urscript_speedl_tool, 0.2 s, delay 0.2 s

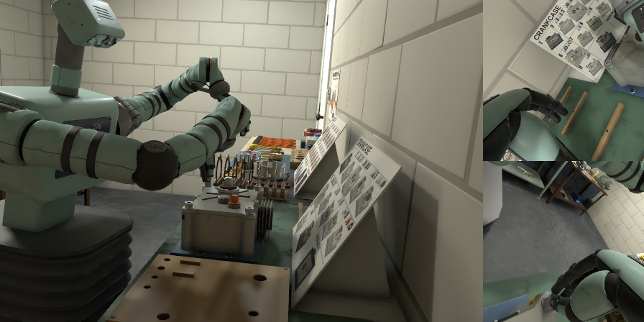R -74 257 1106, 0 100 1, -44 -1 90, 0, tips 12 36 102, 18 49 105, 3 50 105. L -22 149 1289, 0 100 0, -89 0 46, 66, tips 13 0 105, 20 -79 106, 5 -78 105. Camera 1241, 1 18 98, 100 -6 0

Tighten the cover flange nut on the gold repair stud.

speedl(in_tool([0.000, -0.002, -0.002, 0.00, 0.00, 0.00]), a=5) # right
rq_move(223) # right
set_thumb([0.000, 0.000, 0.000]) # right
set_index([0.000, 0.000, 0.000]) # right
set_middle([0.000, 0.000, 0.000]) # right
speedl(in_tool([0.001, -0.002, 0.000, 0.00, 0.00, 0.00]), a=5) # left
rq_move(45) # left
set_thumb([0.000, 0.000, 0.000]) # left
set_index([0.000, 0.000, 0.000]) # left
set_middle([0.000, 0.000, 0.000]) # left
